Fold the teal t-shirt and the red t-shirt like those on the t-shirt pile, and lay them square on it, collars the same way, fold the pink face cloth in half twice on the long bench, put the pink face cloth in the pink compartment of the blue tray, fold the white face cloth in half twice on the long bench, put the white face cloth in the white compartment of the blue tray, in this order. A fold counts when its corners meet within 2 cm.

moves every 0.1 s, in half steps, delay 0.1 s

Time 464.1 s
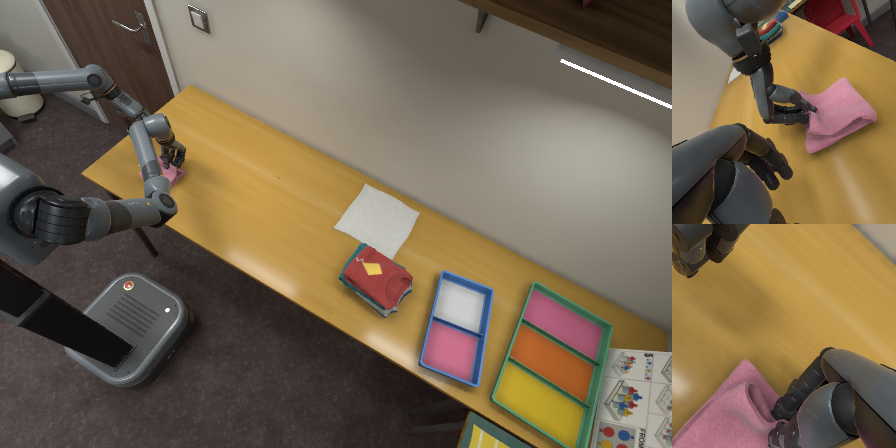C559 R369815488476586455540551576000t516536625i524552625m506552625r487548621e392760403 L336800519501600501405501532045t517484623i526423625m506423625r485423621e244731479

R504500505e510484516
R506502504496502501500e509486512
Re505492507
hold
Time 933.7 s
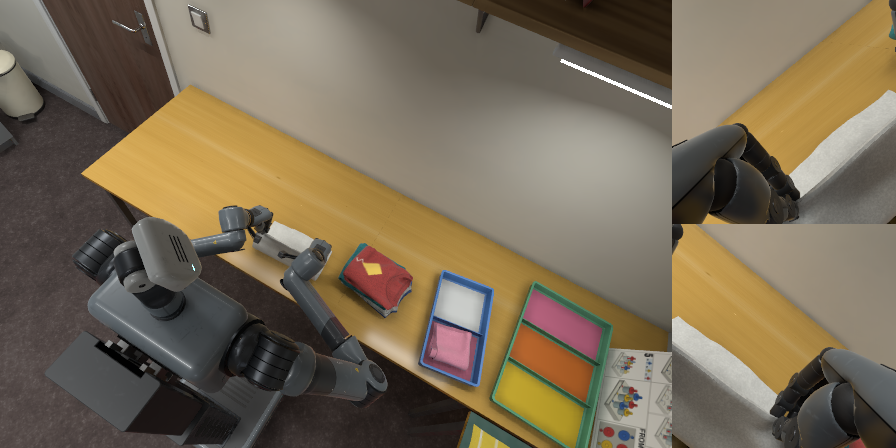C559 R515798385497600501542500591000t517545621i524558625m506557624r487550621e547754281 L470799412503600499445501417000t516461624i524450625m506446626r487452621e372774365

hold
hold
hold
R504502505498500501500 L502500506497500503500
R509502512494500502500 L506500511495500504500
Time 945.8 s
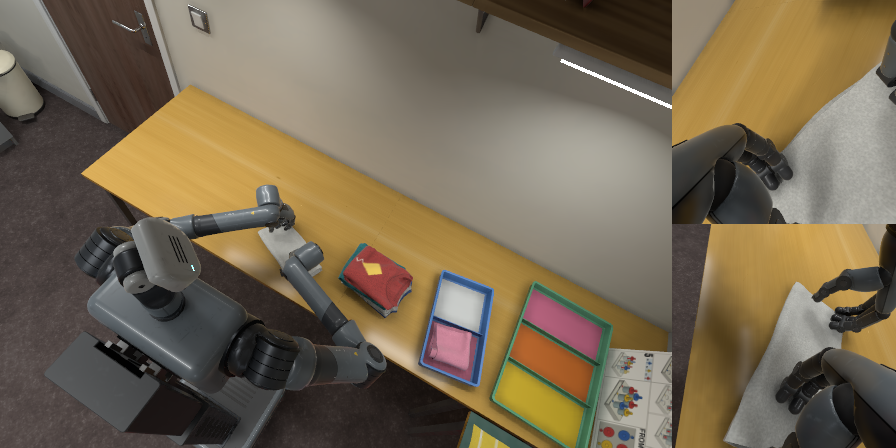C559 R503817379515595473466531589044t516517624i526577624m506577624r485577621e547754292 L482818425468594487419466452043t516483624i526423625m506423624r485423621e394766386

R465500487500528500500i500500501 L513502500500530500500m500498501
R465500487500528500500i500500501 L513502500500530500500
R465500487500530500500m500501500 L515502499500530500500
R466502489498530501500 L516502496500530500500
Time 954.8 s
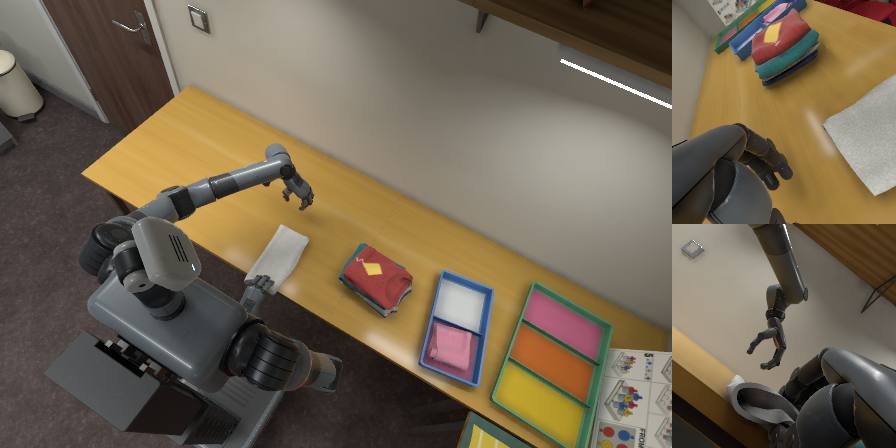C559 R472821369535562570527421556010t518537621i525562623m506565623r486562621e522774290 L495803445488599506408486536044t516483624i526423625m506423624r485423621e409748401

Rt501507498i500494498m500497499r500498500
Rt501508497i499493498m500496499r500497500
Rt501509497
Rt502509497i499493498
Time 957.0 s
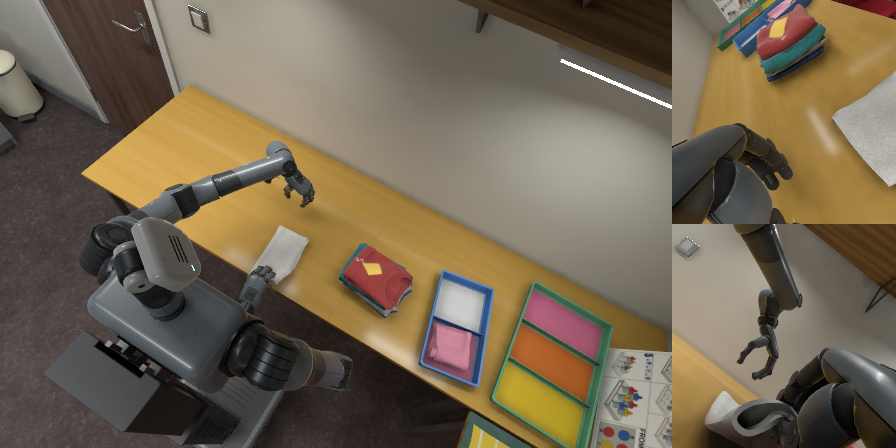C559 R474807373533566567529425560000t516542621i525559624m506559624r487554621e529770291 L496804448487599505407486535044t516483624i526423625m506423624r485423621e413745402

R511474519486500507500t506530483i498478490m500489495r500499500 L503500514
R512476521484500508500 L503502514
R511478524482500509500t506531483 L504500511
R511480524482500509500 L503500508500498500500
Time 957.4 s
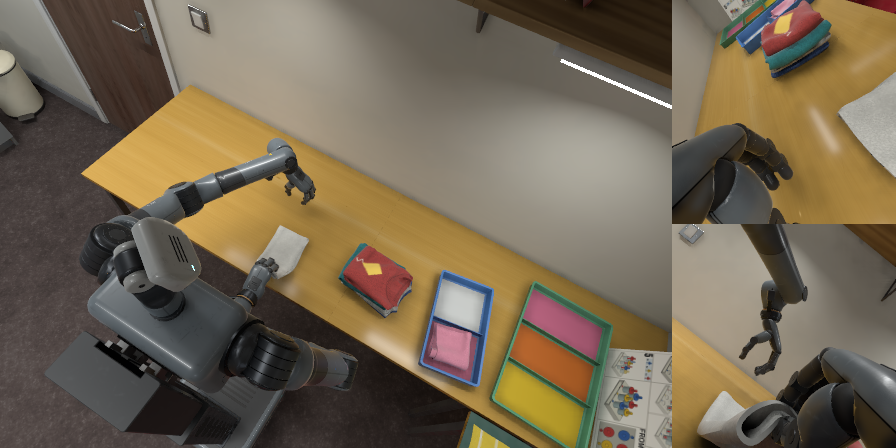C559 R476802378529575559533434567000t516542621i525558624m506558624r487553621e532768291 L497804451487599505407486534044t516483624i526423625m506423624r485423621e416743402

R514484527482500509500e511490513 L502500506
R515488531482500509500e513488517 L499500504
R517488534480498509500
R516486537478498510500 L501500502
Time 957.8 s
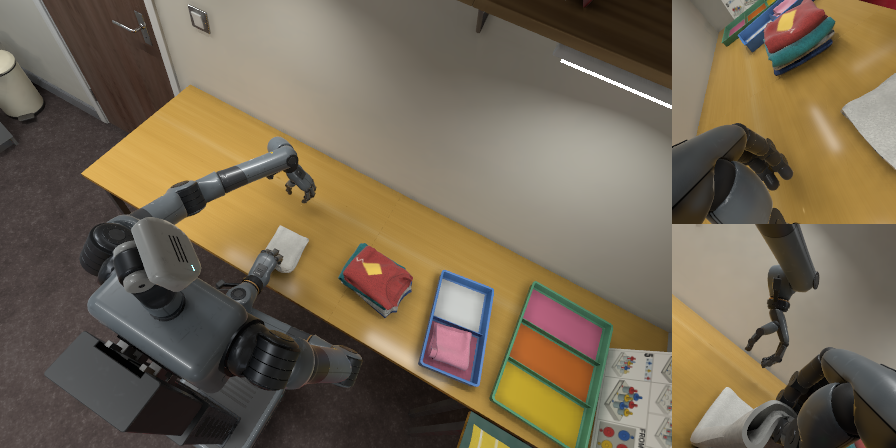C559 R479799383524584548537446576000t516542622i525558624m506558624r487553621e534766294 L497804453487599505407486533044t516483624i526423625m506423624r485423621e418742403

R518486538478498510500i498478490
R518488538476498511500
R519490535476496511500r500499500
R519492535476496511500e511484530
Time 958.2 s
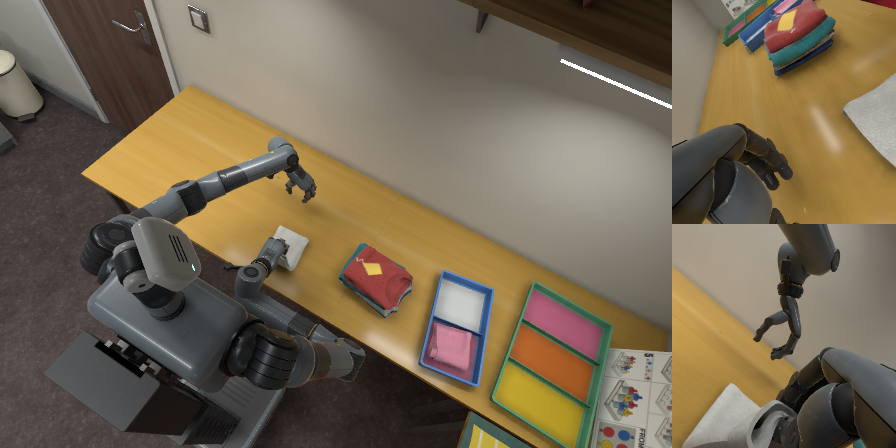C559 R482797391517593533539463584000t516542622i524558624m506558624r487553621e536764298 L497804453487599505407486534044t516483624i526423625m506423624r485423621e418741403

R519498535476498511500e510484533
R520500537476498511500
R520504537474496512500
R518508536474496512500
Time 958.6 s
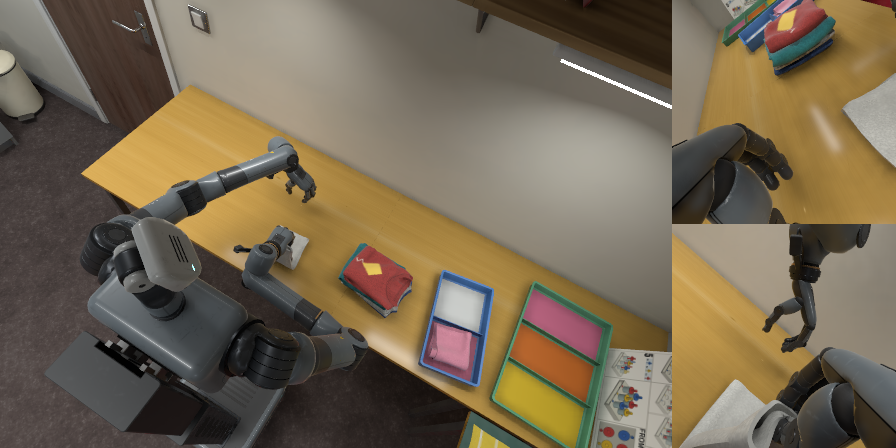C559 R486796398508598516539482590000t516542622i524558624m506558624r487552621e537761305 L497804453487599505407486533044t516483624i526423625m506423624r485423621e418742403

R517510534474496512500
R515510535476498511500
R514510533476498509500
R514512531477496508500
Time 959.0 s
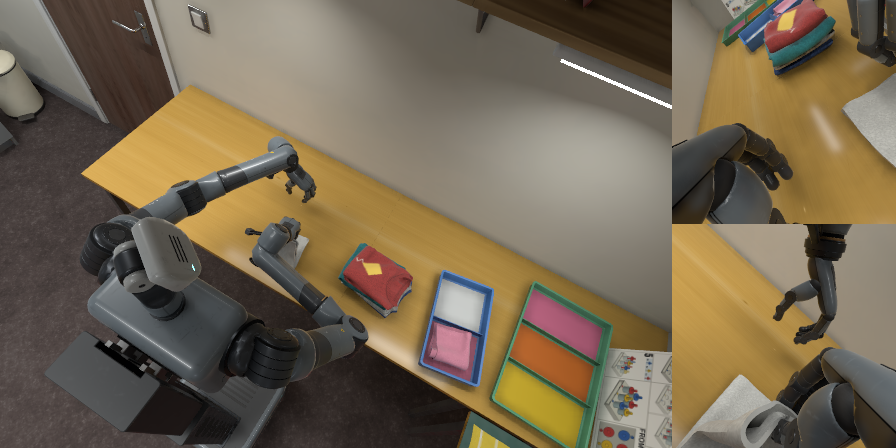C559 R489799405499600497538503593000t516541622i524558624m506558624r487552621e536759312 L497804453487599505407486533044t516483624i526423625m506423624r485423621e418742403

R514514527480496509500
R513518523482496509500
R512522521483494506500
R509524520485494506500
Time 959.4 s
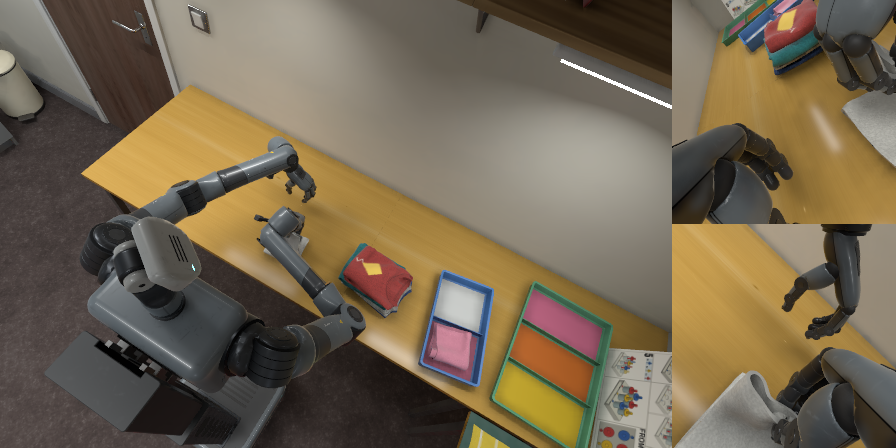C559 R492802410493598481534520592000t516541622i524558624m506558624r487552621e535756319 L497804453487599505407486533044t516483624i526423625m506423624r485423621e418742403

R509524518487496505500
R508524516487496505500e493488526
R507522514486496503500
R503520514487496505500
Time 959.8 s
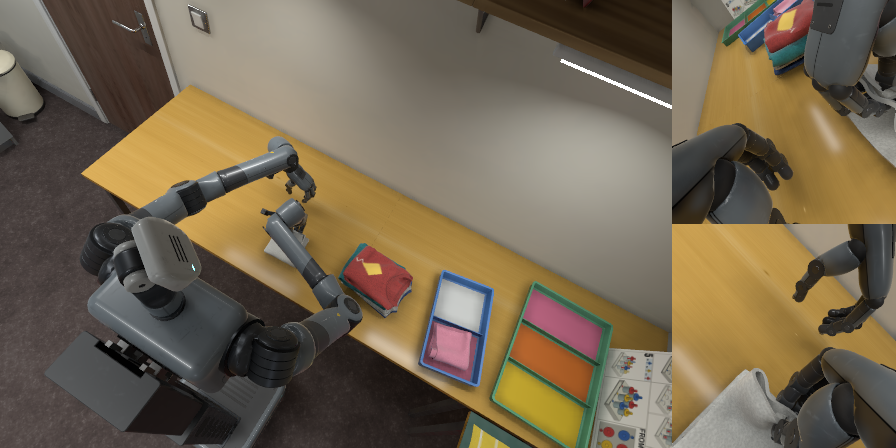C559 R494807414491595470530531590000t516541622i524558624m506558624r487552621e532754325 L497804453487599505407486533044t516483624i526423625m506423624r485423621e418742403

R502520512487498505500
R503520509489498504500
R503520508489498504500
R502518506491498503500
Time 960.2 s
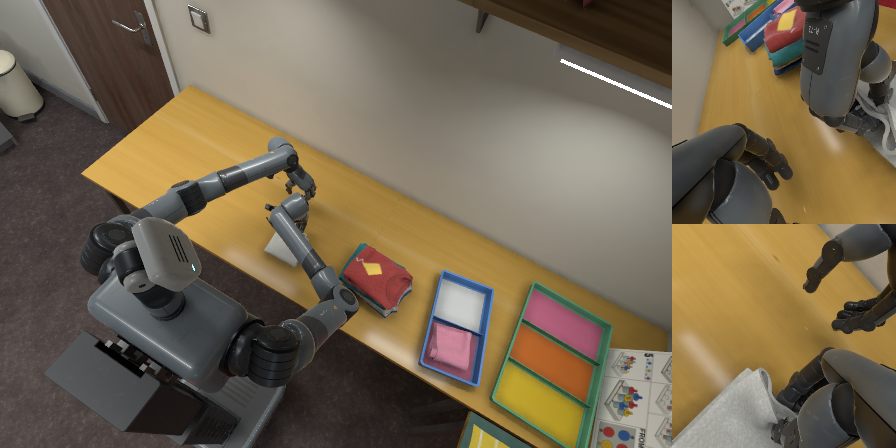C559 R495812416488591461527541587000t516541622i524558624m506557624r487552621e529753330 L497804453487599505407486533044t516483624i526423625m506423624r485423621e418742403

R502512506494498500500
R501506504496498499500
R501502502
hold
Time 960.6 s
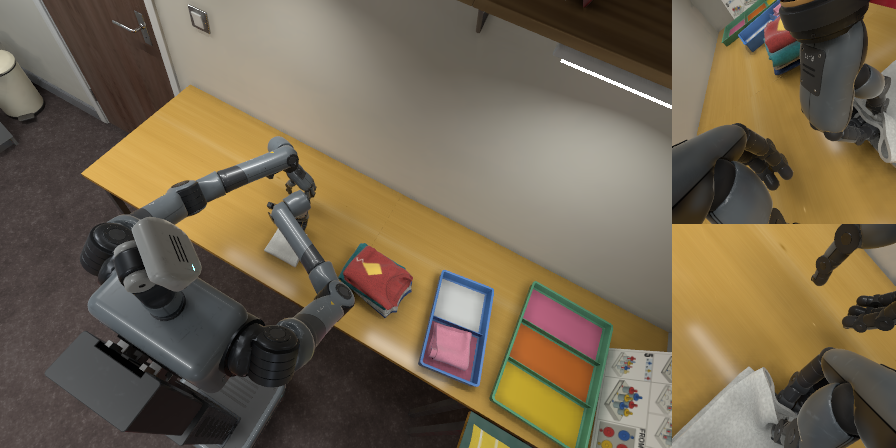C559 R495814417488589455525546585000t516541622i524558624m506557624r487552621e527752333 L497804453487599505407486533044t516483624i526423625m506423624r485423621e418742403

hold
R499494496503502501500
R497486492506502500500
R496478489509502497500
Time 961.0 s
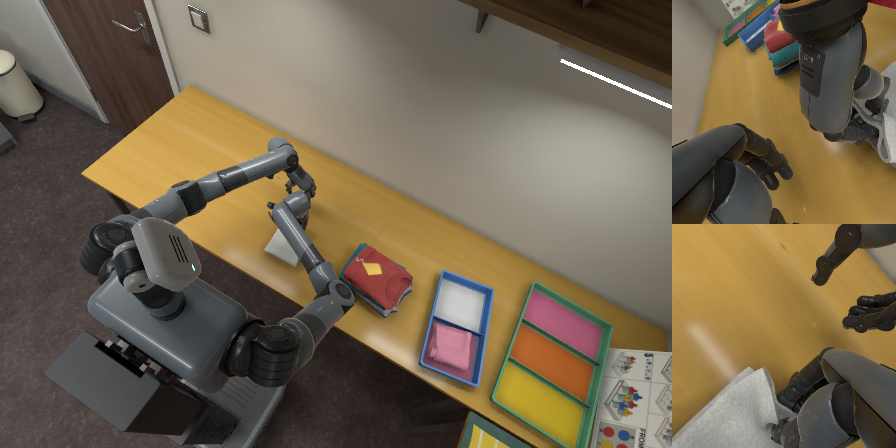C559 R495814417487589456525546585000t516541622i524558624m506557624r487552621e527752333 L497804453487599505407486533044t516483624i526423625m506423624r485423621e418742403

R491472486513502495500
R490470484515504494500
R489470481517504494500
R489470481517504494500
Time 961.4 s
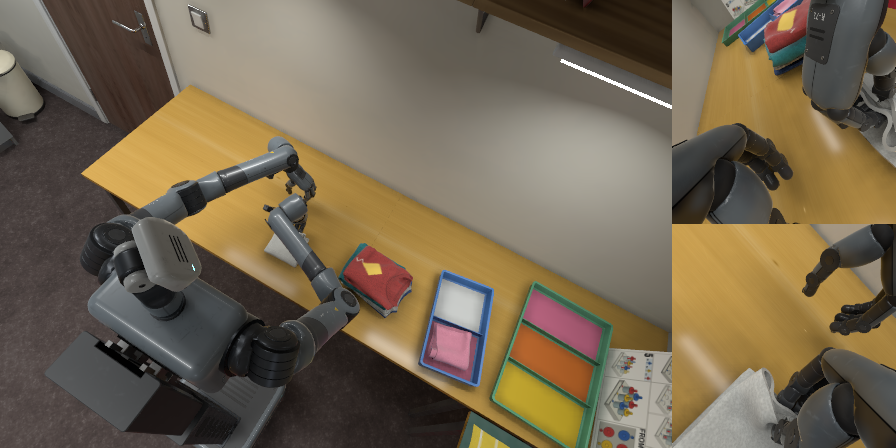C559 R493809415489593465528537589000t516541622i524558624m506558624r487552621e531753328 L497804453487599505407486534044t516483624i526423625m506423624r485423621e418742403

R488474479516504496500
R488476479516502496500
R490480478515502494500
R489482476514504493500
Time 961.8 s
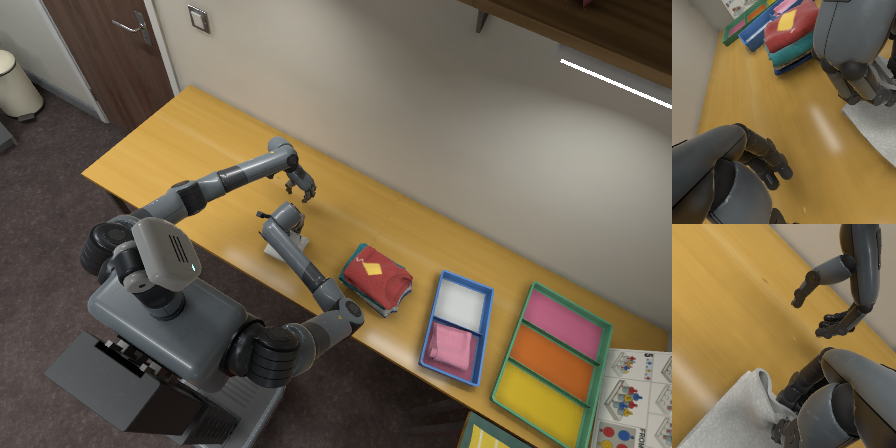C559 R491803411492597478532524592000t516542622i524558624m506558624r487552621e534755321 L497804453487599505407486534044t516483624i526423625m506423624r485423621e418742403

R487484475515504494500e511504477
R485486478515502494500
R487490477515500494500i498478490
R487492475515500494500
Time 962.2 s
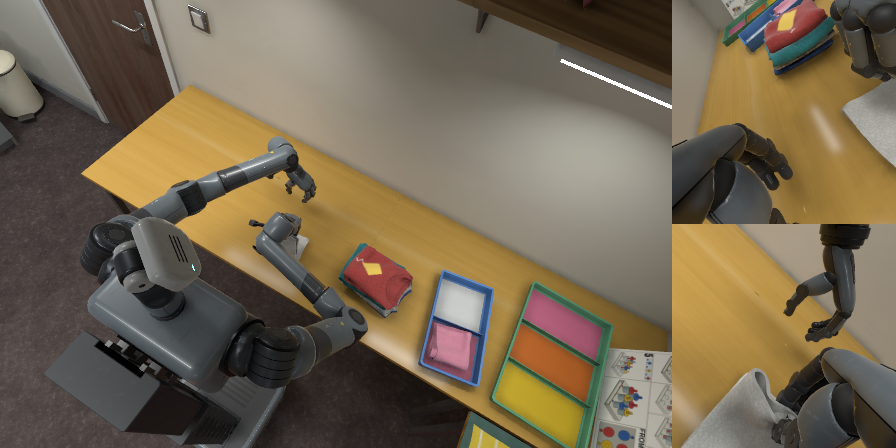C559 R489799406497599489535511593000t516542622i524558624m506558624r487552621e536757316 L497804453487599505407486533044t516483624i526423625m506423624r485423621e418742403

R486492473517502494500
R484494474515502494500
R484494478513502495500m500489495
R487494483509500497500
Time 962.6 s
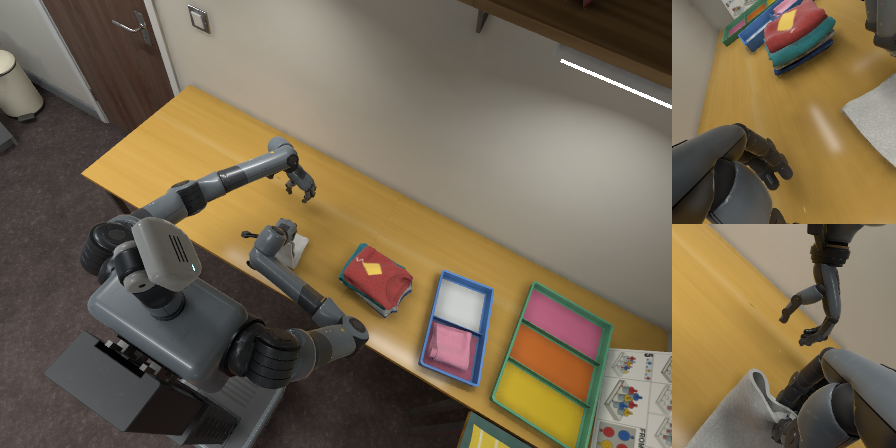C559 R486798401501600501536499593000t516542622i524558625m506558624r487552621e537759310 L497804453487599505407486534044t516483624i526423625m506423624r485423621e418742403

R493498488505500496500
hold
R499498498502500499500
hold
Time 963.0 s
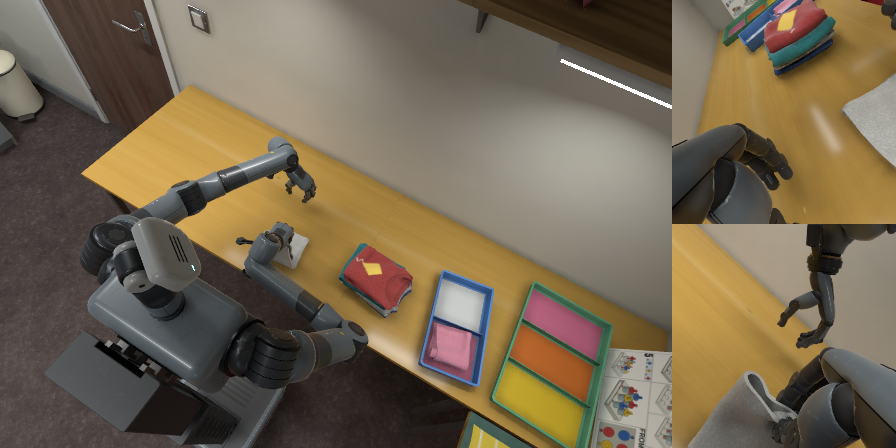C559 R484797399503600506536493593000t516542621i524558625m506558624r487552621e537760308 L497804453487599505407486533044t516483624i526423625m506423624r485423621e418742403

hold
hold
R501502504498500501500
R505504509494498502500
R507508514491498503500
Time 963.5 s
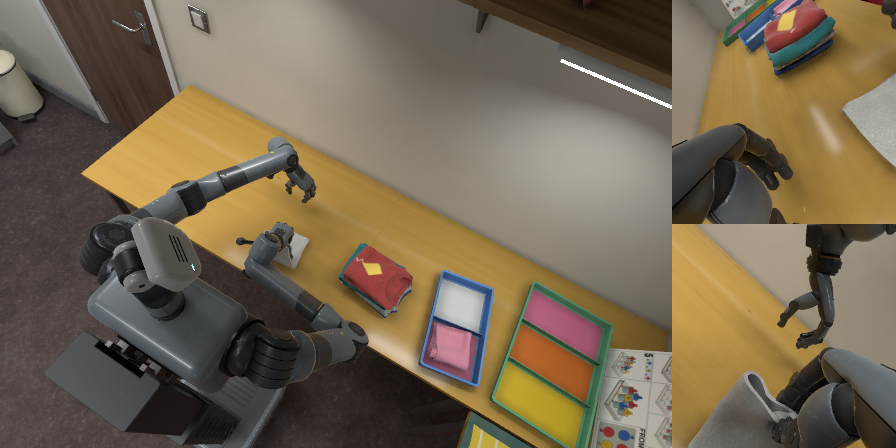C559 R484797399503600506536493593000t516542621i524558625m506558624r487552621e537760308 L497804453487599505407486533044t516483624i526423625m506423624r485423621e418742403

R509510518489498504500
R509512520485496506500
R512514521483494506500e503486525
R515514522483496506500e503484525
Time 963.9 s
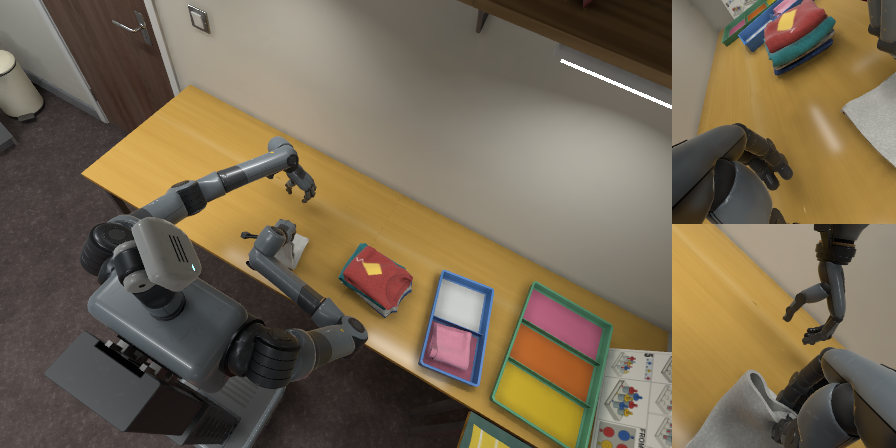C559 R486799402500600497534503594000t516542622i524558625m506558624r487552621e537759311 L497804453487599505407486533044t516483624i526423625m506423624r485423621e418742403

R515514522483496506500
R512514521485496506500
R511518519485496506500
R509518520483496506500
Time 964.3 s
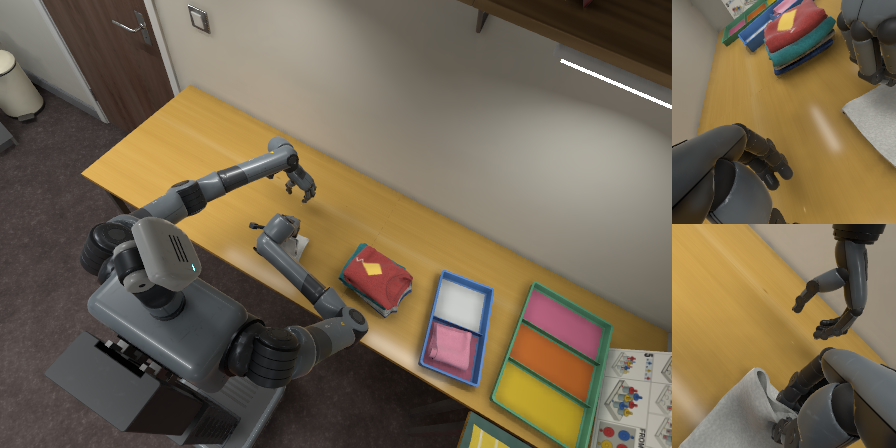C559 R489803407496599485530516594000t516542622i524558625m506558624r487552621e536756317 L497804453487599505407486533044t516483624i526423625m506423624r485423621e418741403

R510520522483498506500
R509522520484498504500
R508520516484498504500
R507518514487498505500
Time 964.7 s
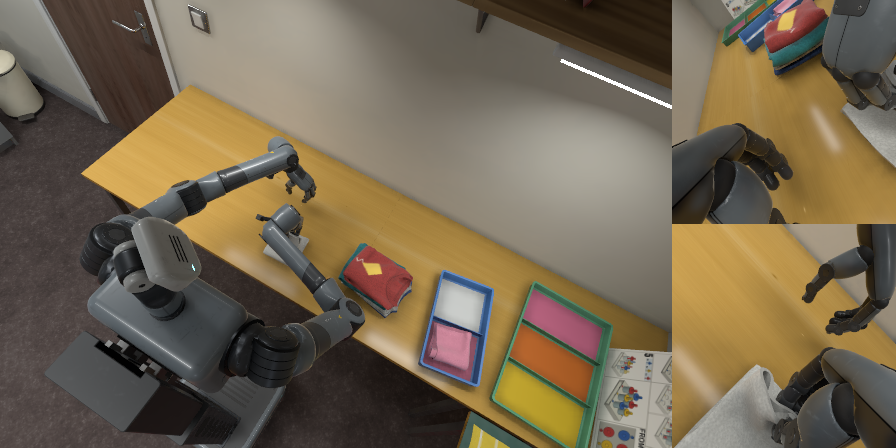C559 R491807411492596472527529592000t516542622i524558625m506558624r487552621e534755323 L497804453487599505407486533044t516483624i526423625m506423624r485423621e418741403

R507518512487496505500
R504518511487496505500
R503518509488498502500
R505516507490498502500
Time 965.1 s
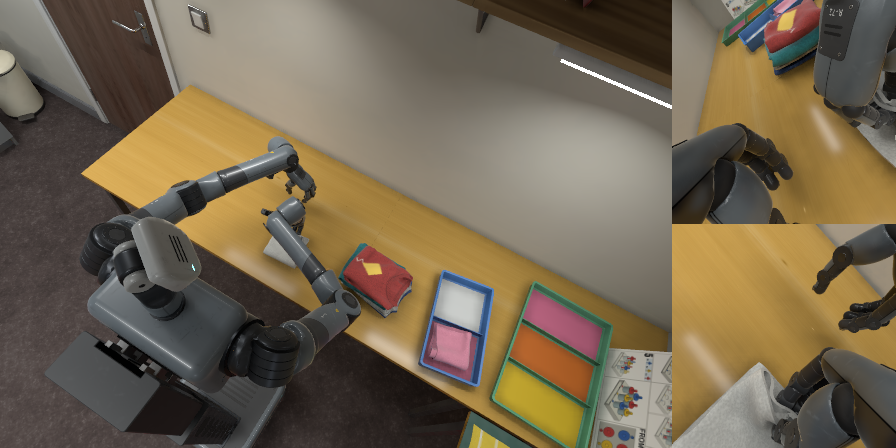C559 R492811413490592462524539589000t516542622i524558624m506558624r487552621e531753328 L497804453487599505407486533044t516483624i526423625m506423624r485423621e418741403

R504514505491498503500
R503512503492498503500
R501508502
R500504500498498501500
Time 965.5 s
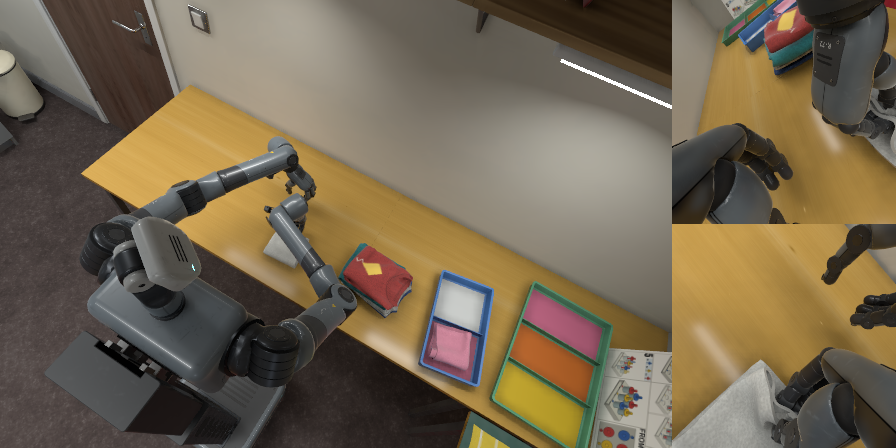C559 R493814414489589455522546586000t516542622i524558624m506558624r487552621e528752331 L497804453487599505407486533044t516483624i526423625m506423624r485423621e418741403

R498500501
hold
hold
hold
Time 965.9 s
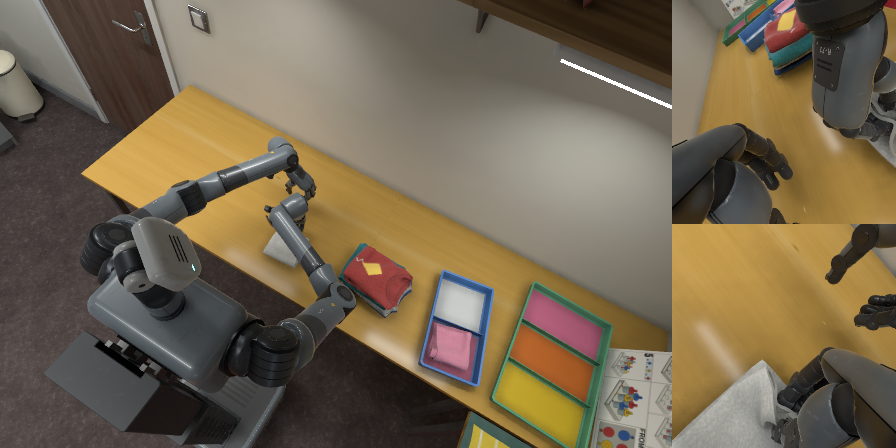C559 R493815414489588455521547586000t516542622i524558624m506558624r487552621e528752331 L497804453487599505407486533044t516483624i526423625m506423624r485423621e418741403

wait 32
Rt505529485i498479491m500490496
R503500501t505525488i498482493m500491497
R504498505t504518492i499486495m500494498r500502500
R505496507t502504498i500495498m500499499r500505500
R503494508t501491501i500505499m500506500r499508499
R503494508t501494502i500502500m500502501r499506500
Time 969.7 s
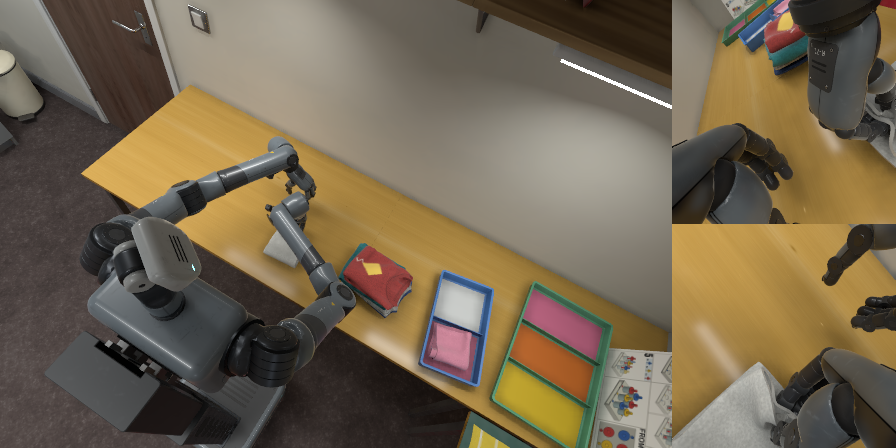C559 R493814415489588455521547586002t516539622i524558625m506558624r487555621e528752332 L497804453487599505407486533044t516483624i526423625m506423624r485423621e418741403

R505494509t501488501i501508500m500507500r499509500
R507492508t500493501i500504500m500503500r500505501
R508490510t500493500i501506500m500506500r499507500
R507488514t500498500i500502500m500502500r500503500
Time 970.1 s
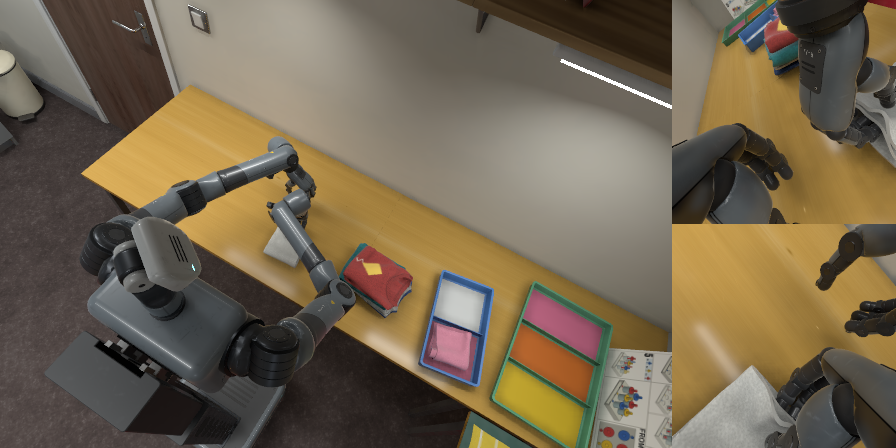C559 R494813417489588455521547586019t517529624i525565624m506564624r486564621e527751333 L497804453487599505407486533044t516483624i526423625m506423624r485423621e418741403

R508488516504500499500t500497500i500504500m500504500r500504500
R511486517i500502500m500502500
R514484516506502498500t500497500i500503500m500503500r500503500
R514484516506500498500
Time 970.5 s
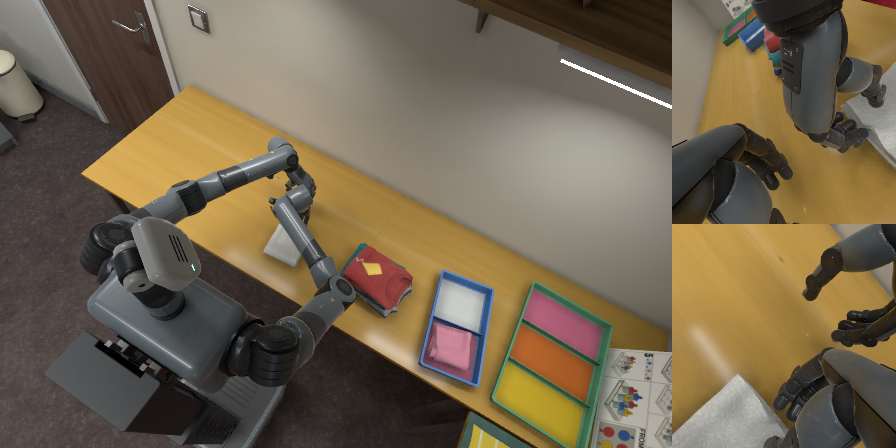C559 R497810421489589456521545587026t517526624i525568624m506568625r486568621e527749335 L497804453487599505407486533044t516483624i526423625m506423624r485423621e418741403

R513484512506500498500t500498500
R512484509506500498500
R512484504508496499500
R515484501510492498500e523494487
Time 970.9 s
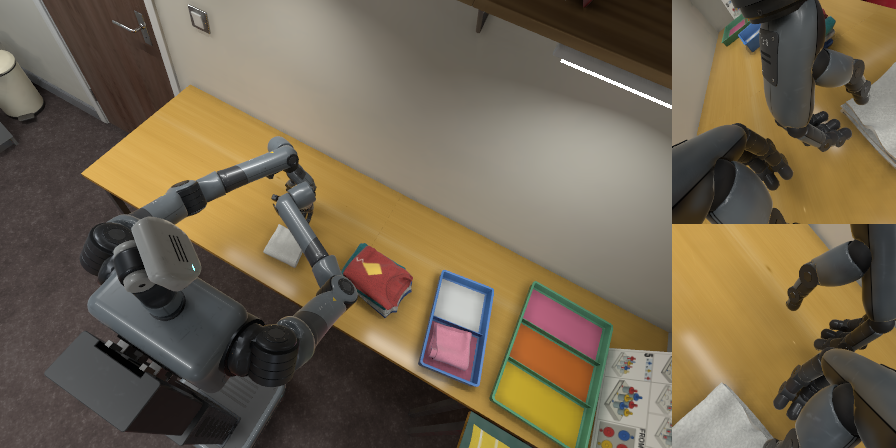C559 R499807424491591460522541589030t517524624i526570624m506570625r485570621e528748335 L497804453487599505407486533044t516483624i526423625m506423624r485423621e418741403

R523484494512488498500
R530482489514482497500
R537482484514478497500
R538484482516476498500
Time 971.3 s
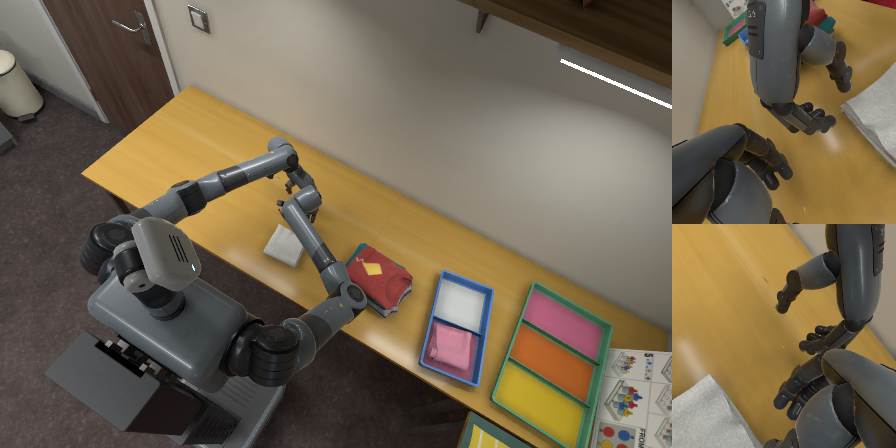C559 R505803423497595469512531594030t517524624i526570624m506570625r485570621e534747331 L497804453487599505407486533044t516483624i526423625m506423624r485423621e418742403

R540490481515474501500
R538494482515474501500t500499500i500501500m500501500r500501500
R541498483515476501500
R545502483515474501500t500498500i500502500m500503500r500503500
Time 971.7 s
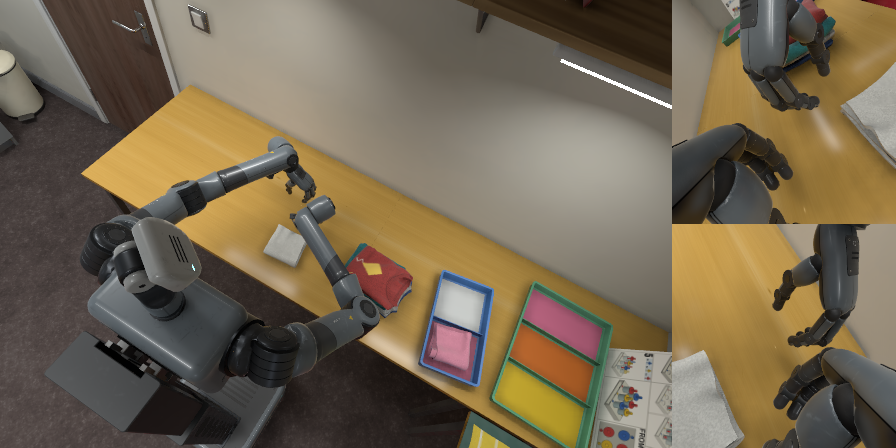C559 R514801419502598480494520598031t517523624i526570624m506570625r485570621e542747321 L497804453487599505407486534044t516483624i526423625m506423624r485423621e418742403

R552502485516472503500t500498500i500502500m500502500
R555504486517470505500t500497500i500503500m500502500r500503500
R555504488517472505500t500497500m500502500
R550504486515476505500i500502500m500502500r500502500
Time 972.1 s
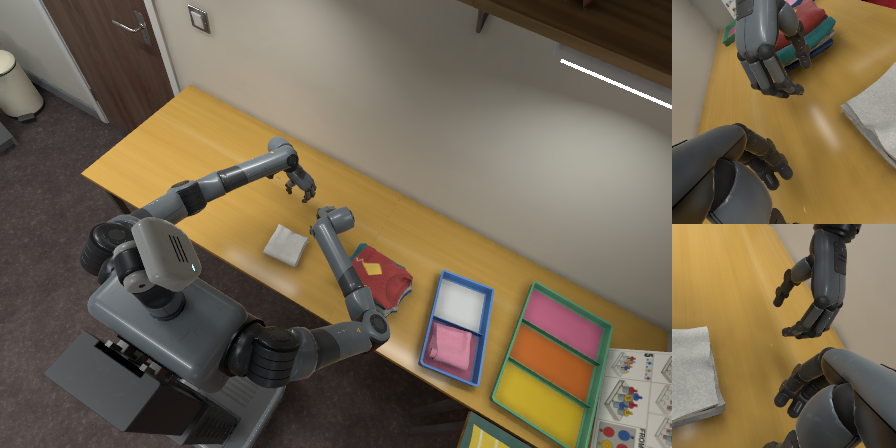C559 R525802417503600493473508596036t517521624i526573624m506573625r485574621e548745311 L497804453487599505407486533044t516483624i526423625m506423624r485423621e418742403

R539502490510482505500t500498500m500502500
R525502493507488502500i500501500e510486488
R512500498504494501500
hold
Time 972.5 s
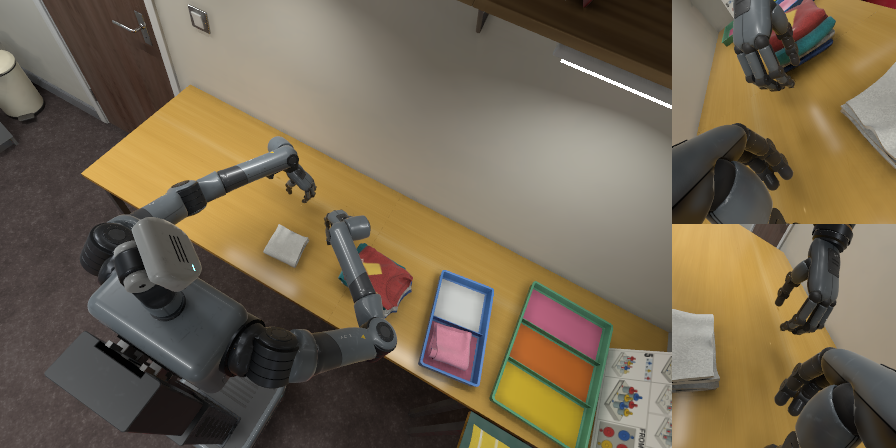C559 R532802415501600501461500592040t517519624i526575625m506575625r485575621e552742306 L497804453487599505407486533044t516483624i526423625m506423624r485423621e418741403

hold
R500500500
R499500498
R497498492500504500500 L499498498500498500500
R494494483501508502500t500499500i500501500m500501500r500501500 L500498494500494500500
R487490471503512501500 L498500490499490498500
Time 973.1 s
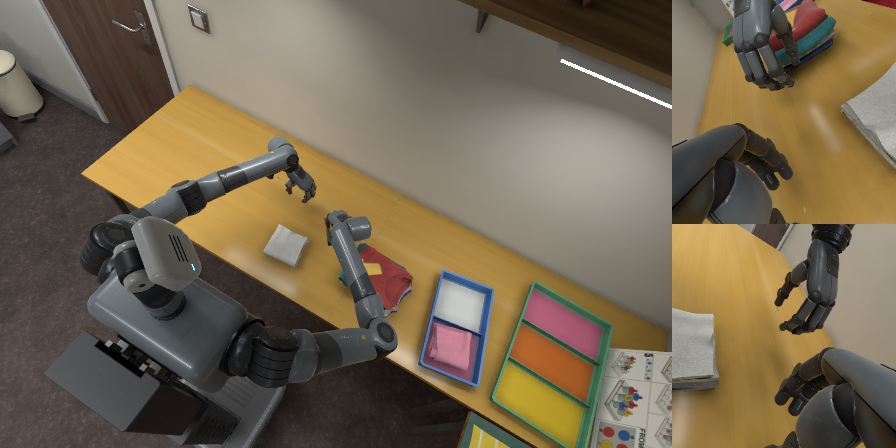C559 R532802415501600501462500593040t517519624i526575625m506575625r485575621e552742305 L497804453487599505407486533044t516483624i526423625m506423624r485423621e418742403

R480486458505518502500t500498500i500502500m500502500r500502500 L496500484501484497500
R476486445507524502500 L494500479501480497500
R474486435509528501500t500498500i500502500m500502500r500502500 L493498475499476498500
R469486428511530502500 L493500470499472498500
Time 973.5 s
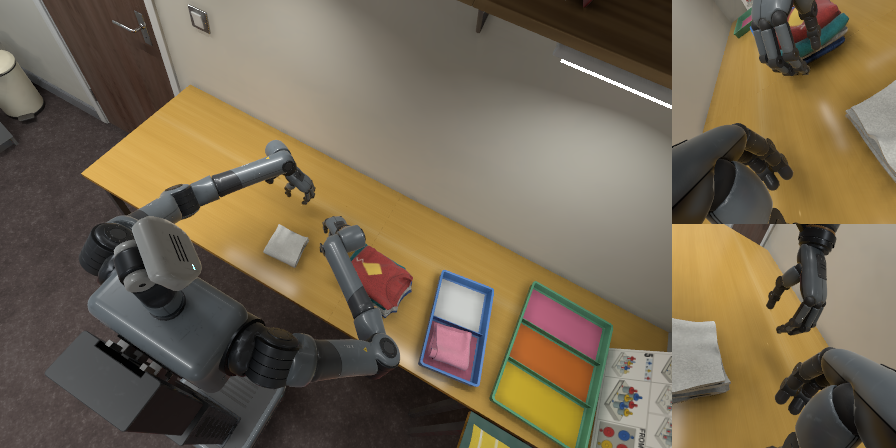C559 R529800406500600504475496597043t516517624i526577625m506577625r485577621e553744294 L497804450488599504403487522044t516483624i526423625m506423624r485423621e411747402

R465488423511530502500t500498500i500502500m500502500r500502500 L493502469501468497500
R464490424511528500500 L494502466501466497500
R464490426511528500500t500498500i500502500m500502500r500502500 L493500464499466498500
R467492433511524500500m500501500 L495502463499464498500
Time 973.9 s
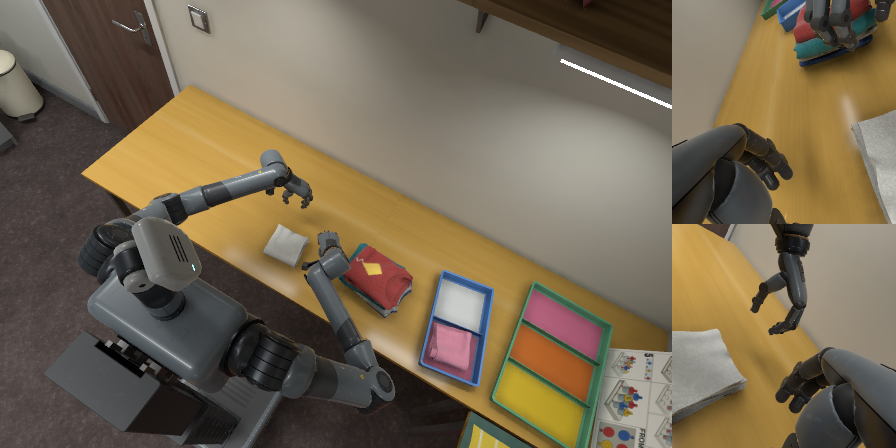C559 R522797391500599513496487599047t516515624i526578625m506579625r485579621e549750275 L496804443489599501401489500044t516483624i526423625m506423624r485423621e402754398

R471494438511520500500t500498500m500501500r500502500 L494504466501464497500
R474500446512518498500i500501500r500501500 L493504464501464497500
R475504454512514498500i500501500m500501500r500501500 L493504462501464497500
R471508455512512498500 L491504463501462497500e478528470
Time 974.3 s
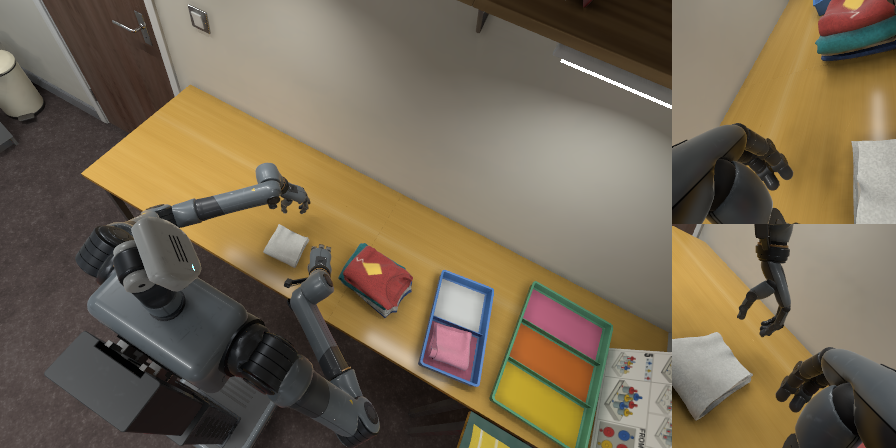C559 R515795378503598522512478597050t516513624i527580624m506580625r484580621e539755258 L494804436491600499404491473044t516483624i526423625m506423624r485423621e396761392

R468508454514512497500t500499500i500501500m500501500r500501500e441514438 L491506465501462497500
R466510455516512496500i500501500 L493506464501464497500
R464512454516510496500t501498500i500501500m500501500r500501500 L494504462502464499500
R462514454518510496500i500501500r500501500 L495502463502464499500
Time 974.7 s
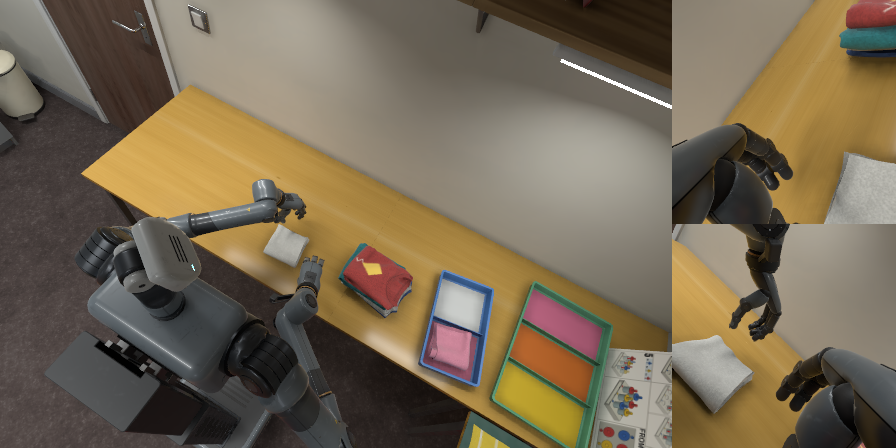C559 R509796368507595531520468592052t516513624i527581624m506581625r484581621e526758245 L493805428494600498415493448044t516483624i526423625m506423624r485423621e392768385

R459516458519512495500i500501500m500501500r500501500 L495502463502464499500
R456518461519510493500t500499500i500501500m500501500r500501500e381494443 L496502465502464499500
R454518462519510493500i500501500m500501500r500501500e384482451 L495502468502464499500
R455522463519508493500e413474461 L496502467502464499500
